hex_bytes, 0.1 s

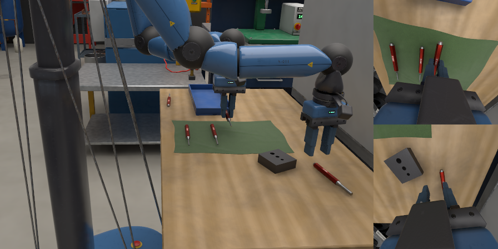R 335 393 806, -1 100 0, 96 1 26, 36. L 138 402 1070, 0 100 1, 100 0 5, 13. Base. Camera 460, 1 38 92, 100 -2 0

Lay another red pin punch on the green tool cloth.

7B283E7FB8008008009EA79B7CB7FE800800800FFF800800800
